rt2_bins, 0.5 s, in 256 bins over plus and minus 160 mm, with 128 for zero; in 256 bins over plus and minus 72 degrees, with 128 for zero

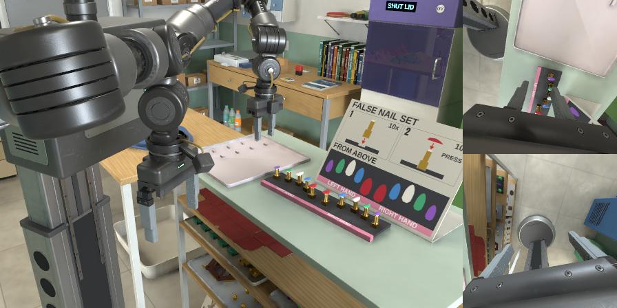R 361 -134 1098, 0 0 -100, 0 -100 0, 110. L 255 477 1032, 1 0 -100, 37 93 0, 45. Base. Camera 754 -617 1489, -45 80 -40, 87 49 -1

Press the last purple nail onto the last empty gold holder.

0 128 128 128 128 128 128 0 128 128 128 128 128 128 150 128 128 128
